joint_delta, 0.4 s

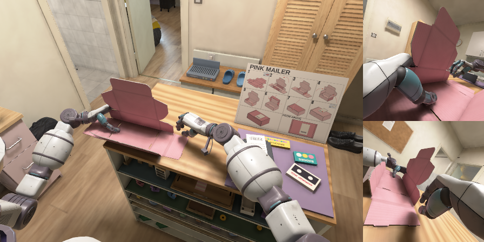R joints 80 50 -64 98 119 -28 -55, 762 -71 946, 24 53 -81, 34 74 58, 9, tips 22 43 153, 30 73 155, 6 73 154. L joints 40 25 7 91 98 -67 -16, 731 251 917, 3 -89 -46, -87 20 -44, 79, tips 37 -12 154, 29 -113 155, 6 -111 154. Torso joints 450. Base. Camera 126 -342 1649, 67 29 -68, 38 -93 -3

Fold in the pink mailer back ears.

R492464519441533483443501t500500500i500500500m500500500 L496484501486507503473507t485507500i500500500m500500500 B500500500
